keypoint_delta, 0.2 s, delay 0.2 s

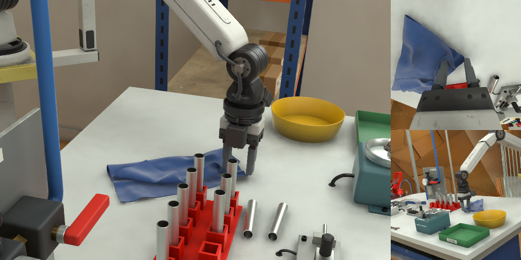R 96 449 799, 0 100 0, 93 0 -37, 32. Camera 1374, 2 43 90, 100 -4 0

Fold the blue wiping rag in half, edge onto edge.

R503471497500500502498500497
